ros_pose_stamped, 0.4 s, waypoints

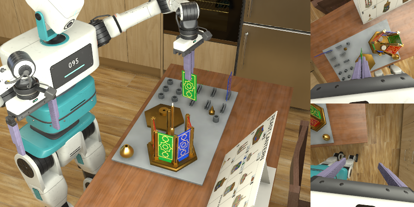R 274 -291 1167, 0 0 -100, 0 -100 0, 128. L 460 280 1148, 5 1 -100, -5 -100 -1, 2. Base. Camera 1096 -835 1997, -46 65 -61, 82 57 -1
right_pose: {position: {x: 0.2743, y: -0.2907, z: 1.1670}, orientation: {x: 1.000, y: 0.000, z: 0.000, w: 0.000}}
right_gripper: {position: 0.1280}
left_pose: {position: {x: 0.4598, y: 0.2801, z: 1.1484}, orientation: {x: -0.999, y: 0.024, z: -0.024, w: 0.005}}
left_gripper: {position: 0.0019}
base: {forward: 0.0000, left: 0.0000, turn_left: 0.000}

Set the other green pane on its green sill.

right_pose: {position: {x: 0.2741, y: -0.2909, z: 1.1671}, orientation: {x: 1.000, y: 0.000, z: 0.000, w: 0.000}}
left_pose: {position: {x: 0.4673, y: 0.1865, z: 1.1553}, orientation: {x: -0.993, y: -0.111, z: -0.027, w: 0.003}}
left_gripper: {position: 0.0029}
base: {forward: 0.0002, left: 0.0000, turn_left: 0.000}
